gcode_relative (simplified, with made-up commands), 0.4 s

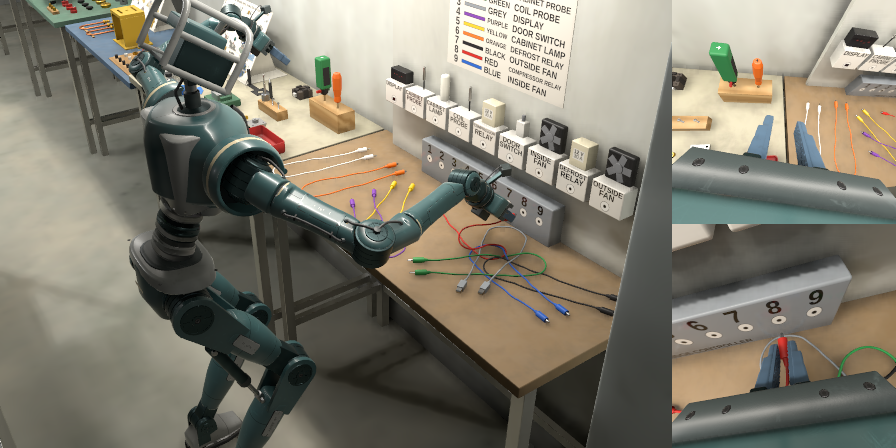R 661 -419 71, 73 0 -68, 0 -100 0, 12. L 468 388 303, 70 -14 -70, -20 -98 0, 30. Base. Camera -488 -1530 1021, 43 74 -53, 85 -52 -4

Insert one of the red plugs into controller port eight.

T1 G91 G1 X6.5 Y0.3 Z0.0 A0.0 B0.0 C0.0 S0.0
